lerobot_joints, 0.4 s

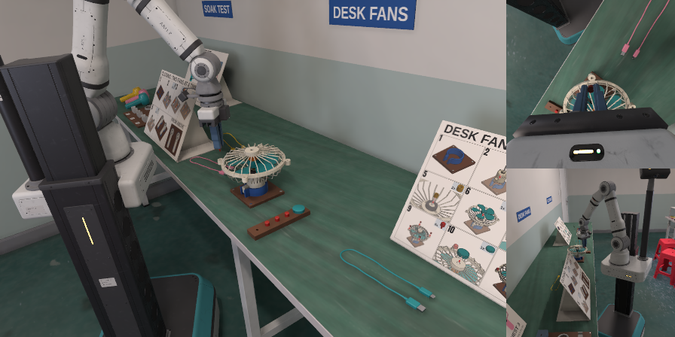R joints 103 14 131 0 36 5, -25 -369 172, -1 0 -100, 95 -31 0, 11. Torso joints 523. Base. Camera -1034 -479 603, 89 2 -46, -4 -99 -11
{"j1.pos": 102.9, "j2.pos": 13.5, "j3.pos": 130.6, "j4.pos": -0.4, "j5.pos": 35.6, "j6.pos": 5.3, "grip.pos": 10, "t1.pos": 522.8, "forward.pos": 0.0, "left.pos": 0.0, "turn_left.pos": 0.0}

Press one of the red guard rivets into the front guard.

{"j1.pos": 102.2, "j2.pos": 16.0, "j3.pos": 131.5, "j4.pos": -0.2, "j5.pos": 32.6, "j6.pos": 3.3, "grip.pos": 0, "t1.pos": 522.8, "forward.pos": -0.2, "left.pos": 0.0, "turn_left.pos": 0.0}
